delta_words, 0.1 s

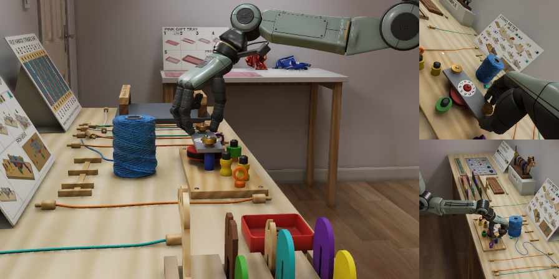R -17 237 1242, 0 100 0, -90 0 -43, 40, tips 19 26 149, 31 87 150, 8 84 150, -13 49 80. Camera 318, 0 21 98, 100 -1 0

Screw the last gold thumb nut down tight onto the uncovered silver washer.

R right 1 down 3 tipaway 0 close 15t500502500i500499500m500492500r500500500
